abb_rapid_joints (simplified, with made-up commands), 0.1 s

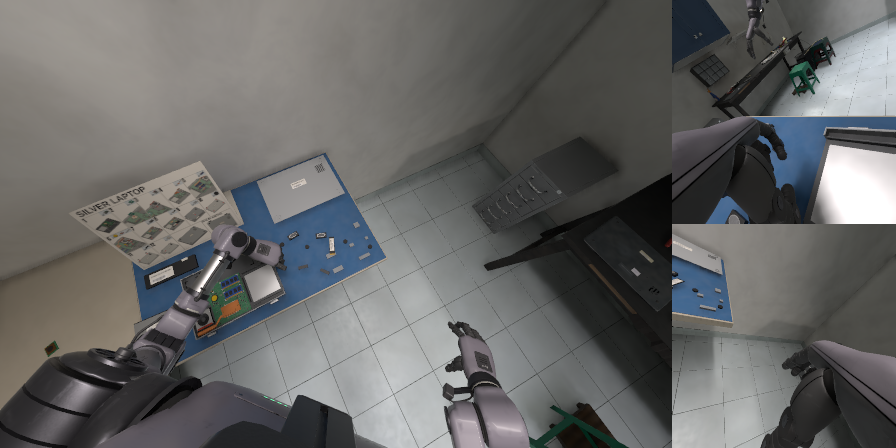R joints -52 27 136 0 -47 27, 230 -330 976, 0 0 -100, 100 0 0, 96, tips 15 -12 123, 26 105 124, 5 106 125, -16 106 122, -40 102 103. L joints -14 25 102 64 -83 -82, 295 288 865, -3 -5 -100, -10 99 -5, 18, tips 16 -24 109, 23 -70 110, 5 -44 74, -11 -40 66, -27 -38 59. Torso joints 622. Base. Head 19 69. Camera 213 18 1709, 34 12 -93, 32 -95 0
T_ROB_R: MoveAbsJ [-52.1,27.2,135.7,0.4,-46.5,26.7], v10, fine, tool0;
T_ROB_R: g_MoveTo 96.0;
T_ROB_R: Set_thumb [15.0,-12.1,123.1];
T_ROB_R: Set_index [25.9,105.4,124.4];
T_ROB_R: Set_middle [5.0,106.3,125.3];
T_ROB_R: Set_ring [-16.1,106.2,121.7];
T_ROB_R: Set_little [-39.7,102.0,103.2];
T_ROB_L: MoveAbsJ [-13.6,25.4,102.4,64.3,-82.9,-81.9], v10, fine, tool0;
T_ROB_L: g_MoveTo 18.1;
T_ROB_L: Set_thumb [15.6,-23.6,108.7];
T_ROB_L: Set_index [23.0,-69.8,110.0];
T_ROB_L: Set_middle [5.0,-43.6,74.0];
T_ROB_L: Set_ring [-11.3,-40.3,65.8];
T_ROB_L: Set_little [-27.0,-37.5,59.1];
Set_torso [621.7];
Set_base [0.0,0.0,0.0];
Set_head [18.8,68.8];

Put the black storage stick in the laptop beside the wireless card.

T_ROB_R: MoveAbsJ [-52.1,27.4,135.7,0.6,-46.4,26.8], v10, fine, tool0;
T_ROB_L: MoveAbsJ [-7.8,15.7,100.1,55.4,-83.6,-74.2], v400, fine, tool0;
T_ROB_L: g_MoveTo 17.9;
T_ROB_L: Set_thumb [15.7,-23.7,108.7];
T_ROB_L: Set_index [23.1,-70.5,109.9];
T_ROB_L: Set_middle [5.0,-43.6,74.1];
T_ROB_L: Set_ring [-11.4,-40.3,65.9];
T_ROB_L: Set_little [-27.5,-38.0,58.3];
Set_base [0.0,-0.1,0.0];
